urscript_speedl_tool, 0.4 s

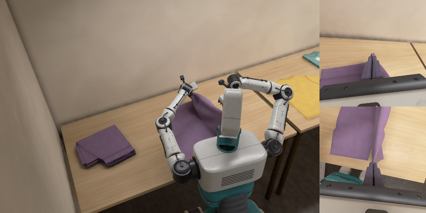R 316 1237 1307, -5 100 9, 89 0 45, 2. L 124 1346 1677, 11 66 74, 87 -43 25, 4. Base. Camera 2278, -4 66 75, 100 6 0

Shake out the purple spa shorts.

speedl(in_tool([-0.001, -0.037, 0.017, -0.02, -0.01, 0.00]), a=5) # right
rq_move(255) # right
speedl(in_tool([0.000, -0.021, -0.006, -0.04, -0.01, -0.04]), a=5) # left
rq_move(255) # left
set_base([0.000, 0.000, 0.000])
